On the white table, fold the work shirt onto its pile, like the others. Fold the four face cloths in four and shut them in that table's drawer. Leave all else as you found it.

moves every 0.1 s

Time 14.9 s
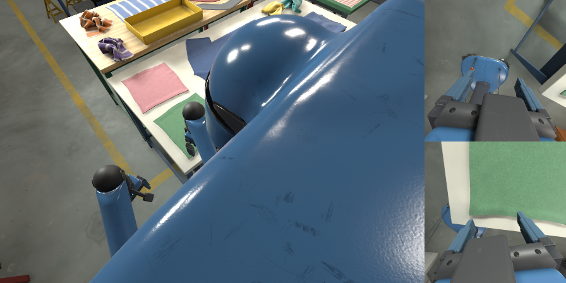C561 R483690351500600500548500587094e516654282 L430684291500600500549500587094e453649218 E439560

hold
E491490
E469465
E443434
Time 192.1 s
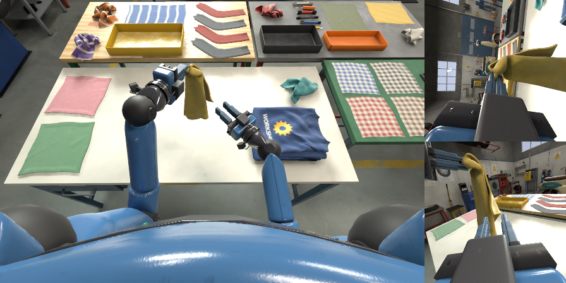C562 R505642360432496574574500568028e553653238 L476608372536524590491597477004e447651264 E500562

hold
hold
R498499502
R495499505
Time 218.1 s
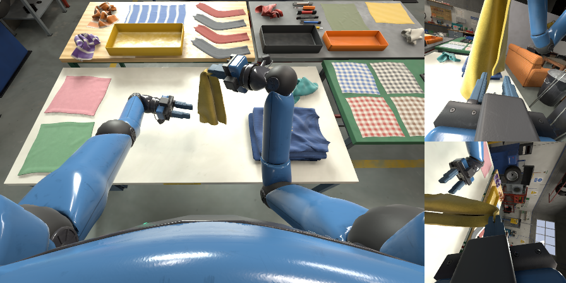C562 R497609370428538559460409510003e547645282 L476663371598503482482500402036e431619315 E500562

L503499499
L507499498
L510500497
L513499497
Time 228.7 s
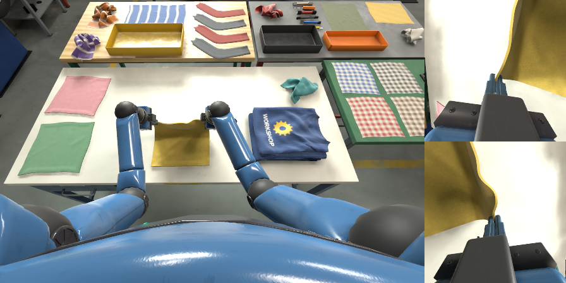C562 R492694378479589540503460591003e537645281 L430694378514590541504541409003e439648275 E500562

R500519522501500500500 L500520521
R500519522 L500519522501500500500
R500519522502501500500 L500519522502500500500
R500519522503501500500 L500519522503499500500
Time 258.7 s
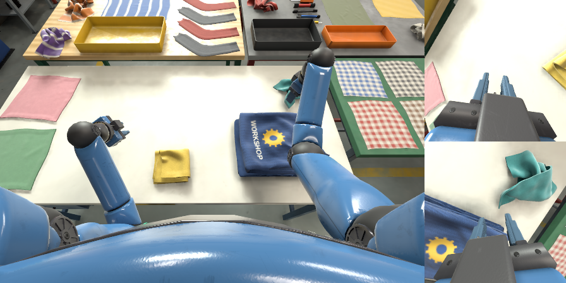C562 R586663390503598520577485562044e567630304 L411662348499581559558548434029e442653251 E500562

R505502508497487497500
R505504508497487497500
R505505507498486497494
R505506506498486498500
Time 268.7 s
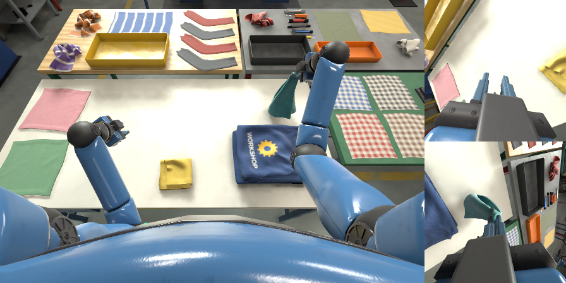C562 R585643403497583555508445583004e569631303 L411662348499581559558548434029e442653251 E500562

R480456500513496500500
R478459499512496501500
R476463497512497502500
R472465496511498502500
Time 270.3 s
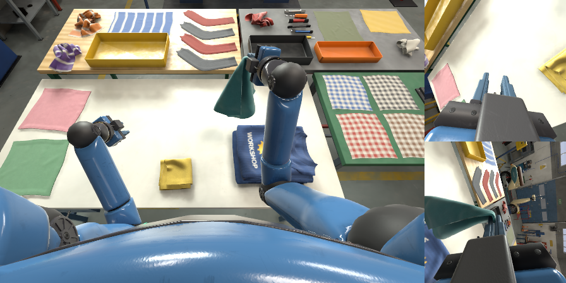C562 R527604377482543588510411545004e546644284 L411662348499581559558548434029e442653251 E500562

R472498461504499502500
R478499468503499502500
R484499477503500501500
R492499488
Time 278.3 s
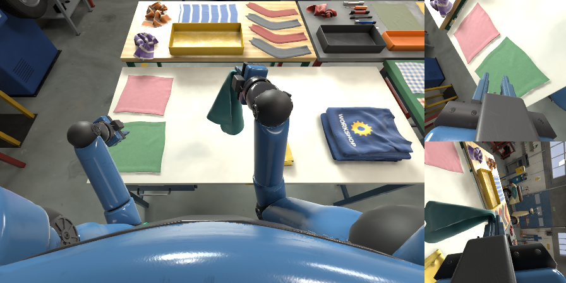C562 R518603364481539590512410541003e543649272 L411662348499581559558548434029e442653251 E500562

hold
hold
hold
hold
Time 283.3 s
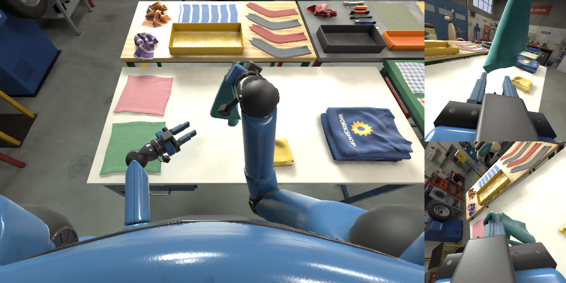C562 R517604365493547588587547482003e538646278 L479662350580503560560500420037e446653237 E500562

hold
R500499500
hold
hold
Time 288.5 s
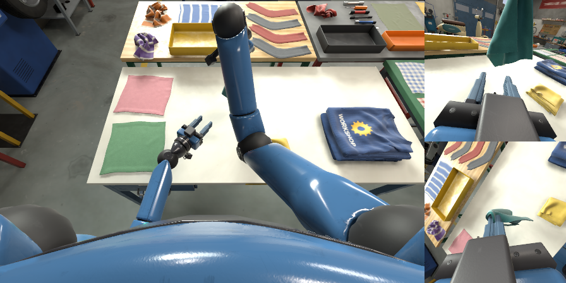C562 R523613394526580555570523433003e528622310 L492670365558511581581500442041e444653239 E500562

R503507517492508502500 L508506511498494501500
R503507516492507501500 L508506511498495501500
R502506513493506500500 L507505509499496501506
R501504509495504500500 L504503506500497500500
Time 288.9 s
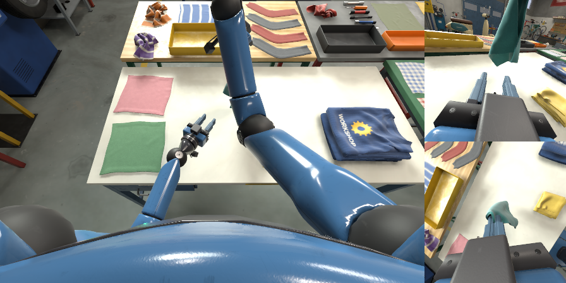C562 R524617402531587539561514422003e528613317 L496673370550514585586501449037e444653244 E500562

R501501504498502501500 L502502502500498500500
hold
L500499499
hold
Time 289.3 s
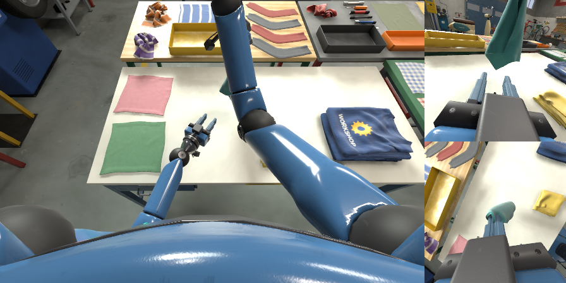C562 R525618403530588537560513421003e528611318 L497674371549514586587501451037e445653244 E500562

hold
hold
hold
hold
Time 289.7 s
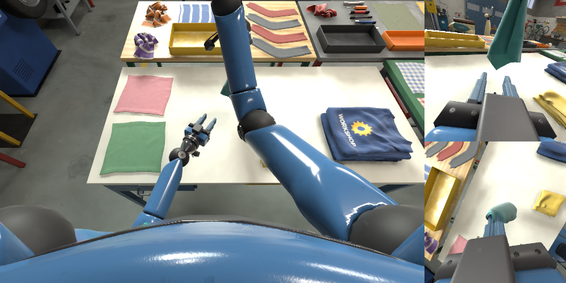C562 R525618403530588537560513421003e528611318 L496674370549514586587501451037e445653244 E500562

hold
hold
hold
hold
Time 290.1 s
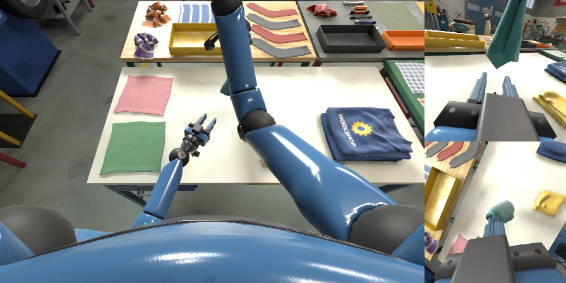C562 R525618403530588537560513421003e528611318 L496674371549514586587501451037e445653244 E500562

hold
hold
hold
hold
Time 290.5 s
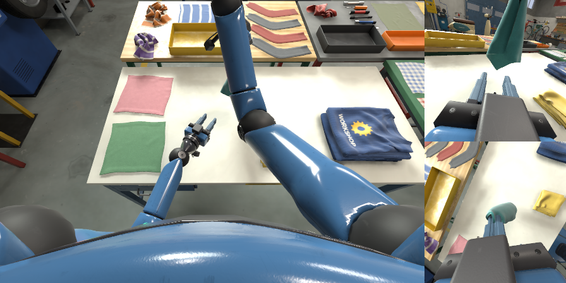C562 R525618403530588537560513421003e528611318 L496674371549514586587501451037e445653244 E500562

hold
hold
hold
hold
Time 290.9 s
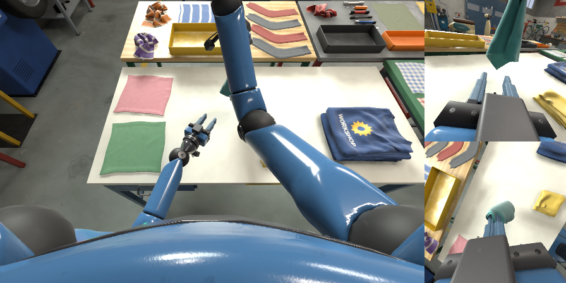C562 R525618403530588537560513421003e528611318 L496674371549514586587501451037e445653244 E500562

hold
hold
hold
hold
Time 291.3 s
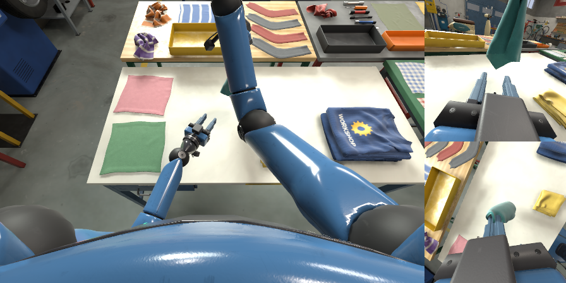C562 R525618403530588537560513421003e528611318 L496674371549514586587501451037e445653244 E500562

hold
hold
hold
hold
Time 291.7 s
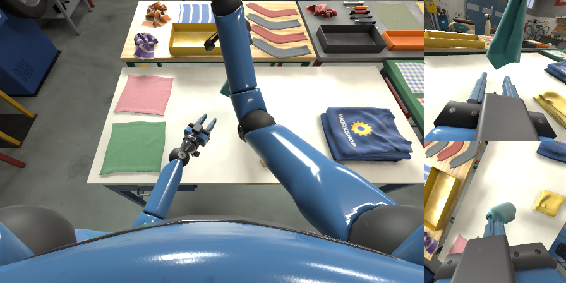C562 R525618403530588537560513421003e528611318 L496674371549514586587501451037e445653244 E500562

hold
hold
hold
hold
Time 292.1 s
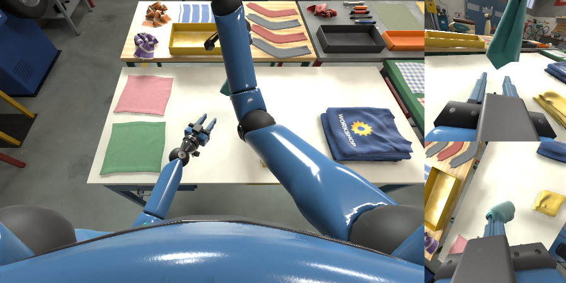C562 R525618403530588537560513421003e528611318 L496674371549514586587501451037e445653244 E500562

hold
hold
hold
hold
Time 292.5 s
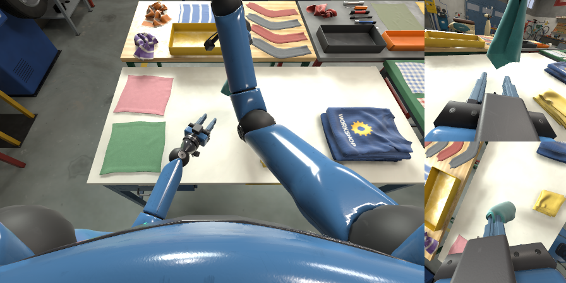C562 R525618403530588537560513421003e528611318 L496674371549514586587501451037e445653244 E500562

hold
hold
hold
R500499500500497499500 L502499500500501500500
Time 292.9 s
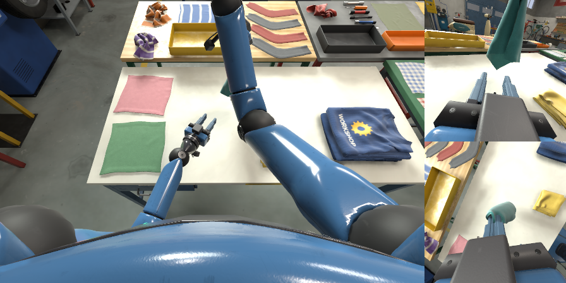C562 R525618403530588537560513421003e528611318 L496674371549514586587501451037e445653244 E500562

R500499500500494499500 L503499501500502500500
R500499500500491500500 L505500502500504500500
R500500500500489500500 L506500503500505500503
R500500500500488500500 L506500503499505500500
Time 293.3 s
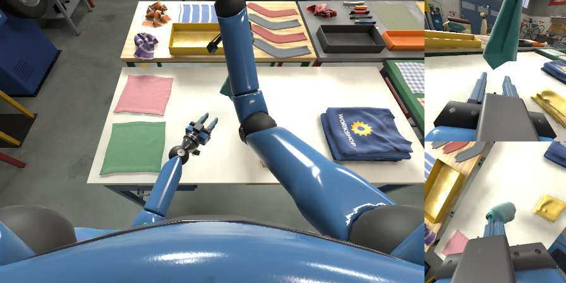C562 R525617403526587541570513429003e530613317 L499674372553514584584500446037e445653247 E500562

R500500499499487500500 L506500503499505500497
R500499499500487500500 L507500503500505500500
R500499500500487500500 L507500503500505500493
R500500500500487500500 L506499502500505500500
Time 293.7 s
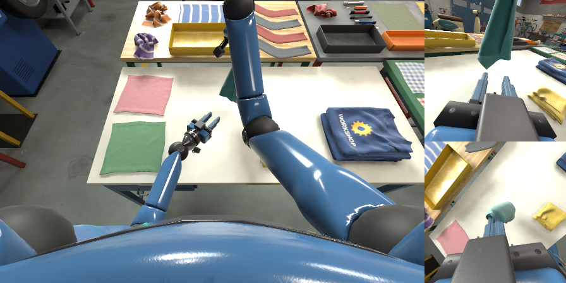C562 R525617403517588545582512445003e532616316 L502674373560514579580500440033e446653250 E500562

R499500500500487500500 L506498503500505500500
R499500500500487500500 L506500503500505500500
R500499500500488500500 L506500503500505500500
R500499499500487500500 L507499503500505500500
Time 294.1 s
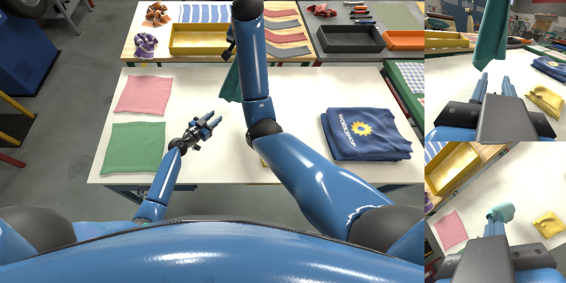C562 R524617403509588547591513460003e535617316 L504674374565514575576500435033e447653254 E500562

R500499499500487500500 L507500502500505500497
R500500499500487500500 L506500502500505500500
R500500499500488500500 L506499503500505500507
R499499499500490500500 L505500502500504500500
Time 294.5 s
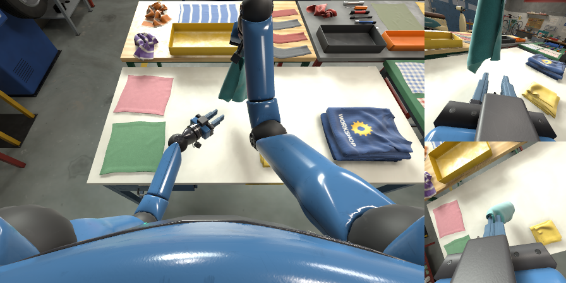C562 R524618403499588548597512480003e538619315 L507674376571514569570500428030e448652258 E500562

R500499500500493500500 L503500501500503500500
R500499500500496500500
L500499500
R500499499
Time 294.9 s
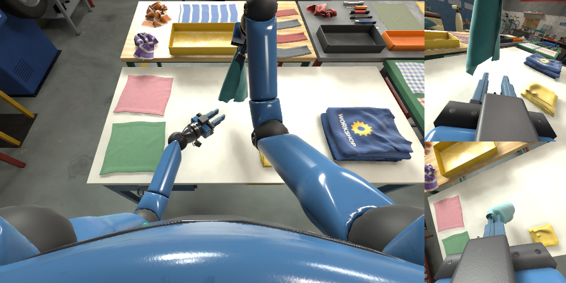C562 R524617403495588548598512487003e539618315 L508674376573514567568500426030e448652259 E500562

hold
hold
hold
hold
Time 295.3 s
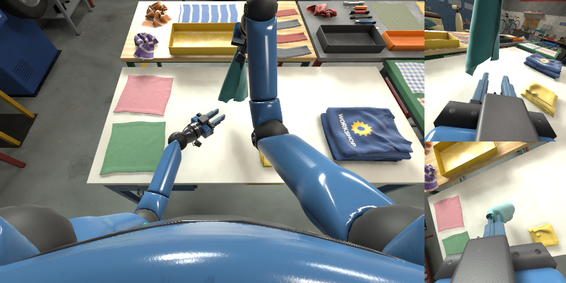C562 R524617403495588548598512487003e539619315 L508673376573514567568500426030e448652260 E500562

hold
hold
hold
hold
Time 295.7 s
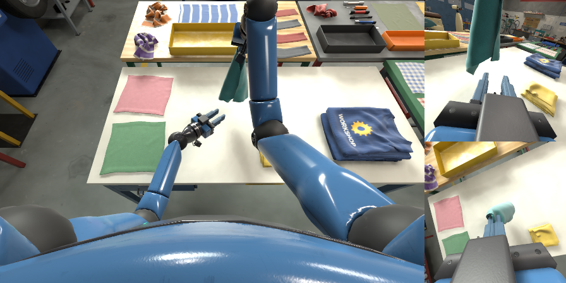C562 R524617403495588548598512487003e539619315 L508673376573514567568500426030e448652260 E500562

hold
hold
hold
hold
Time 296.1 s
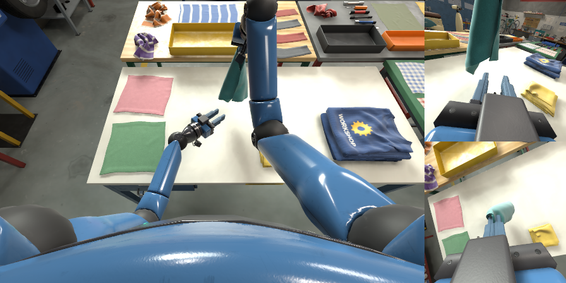C562 R524617403495588548598512487003e539619315 L508674376573514567568500426030e448652260 E500562

hold
hold
hold
hold
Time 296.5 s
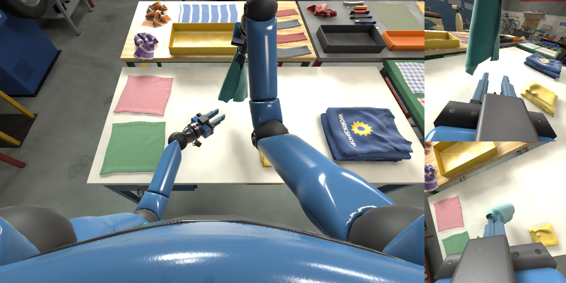C562 R524617403495588548598512487003e539619315 L508673376573514567568500426030e448652260 E500562

hold
hold
hold
hold
R500499499502499499500
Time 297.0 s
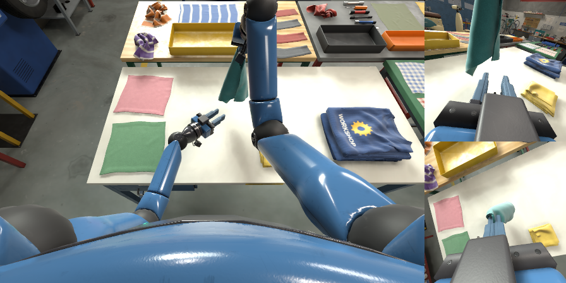C562 R524617403495587548598512487003e539619315 L508673376573514567568500426030e448652260 E500562

R500499498503497498500
R500499497503495497500
R500499497504494497500
R500498497504493497500
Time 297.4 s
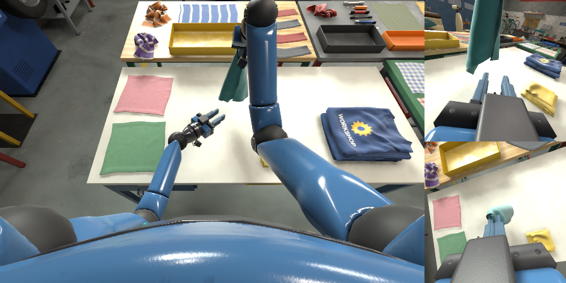C562 R524617401495585553600508495003e539621313 L508673376573514567568500426030e448652260 E500562

R500498496504493497500
R501499496505493497500
R500499497505493496500
R500498497505494496500
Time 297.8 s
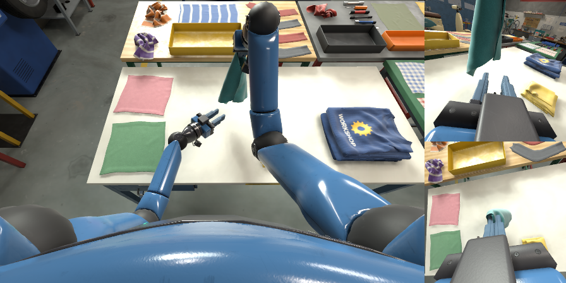C562 R524616400494581558600503506003e539624310 L508673376573514567568500426030e448652260 E500562

R500498496504494497500
R500498496504493497500
R500498497505493497500
R500498497504495497500
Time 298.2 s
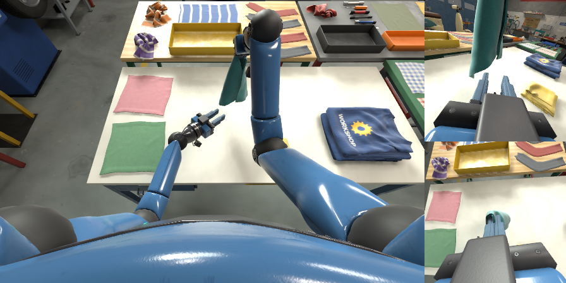C562 R524616399492577563599498516003e540628307 L508673376573514567568500426030e448652260 E500562

R500499498502497498500
R500500499501498499500
L500500500
hold
